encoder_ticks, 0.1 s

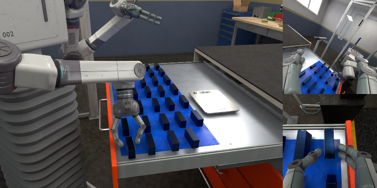R joints 67 0 -93 70 -136 91 27, 501 73 30, 33 -31 -89, -67 -74 0, 42, tips 0 -30 146, 12 29 147, -12 29 147. L joints -24 4 67 140 -80 72 -114, 327 438 402, 94 -32 -8, -26 -87 41, 126, tips 0 75 145, 12 -74 147, -12 -74 147. Torso joints 414. Camera 879 -396 514, -51 73 -45, 82 57 1
2816,2048,992,2845,503,3080,2357,42,0,-30,146,12,29,147,-12,29,147,1775,2088,2807,3641,1133,2863,755,126,0,75,145,12,-74,147,-12,-74,147,414

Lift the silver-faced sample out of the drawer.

2816,2048,992,2844,503,3080,2357,34,0,-24,146,12,23,147,-12,23,147,1775,2086,2801,3640,1129,2861,753,124,0,69,145,12,-68,147,-12,-68,147,414
